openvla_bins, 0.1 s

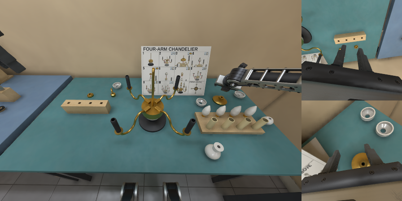R 441 -87 619, 36 6 93, 86 37 -36, 65. L -353 -90 254, -9 54 84, -94 -33 11, 30. Base. Head 0 46. Camera 474, 0 -70 -72

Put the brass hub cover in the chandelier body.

125 135 121 128 141 141 150 128 128 128 128 128 128 70 128 128 128 128 128
